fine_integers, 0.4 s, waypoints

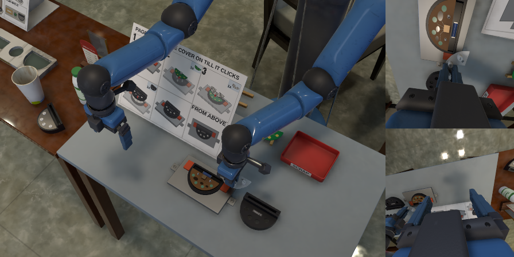R 724 -233 1040, 0 0 -100, 0 -100 0, 94. L 583 66 869, 1 0 -100, -100 1 -1, 11. Camera 1107 329 1995, -45 -34 -83, -57 82 -3
72392,-23272,104029,31415,0,-27,9400,58253,6626,86922,-22130,22284,-102,1109

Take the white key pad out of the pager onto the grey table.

72329,-23349,104054,31415,-2,-5,9400,51839,9254,84655,-22139,22302,31,776
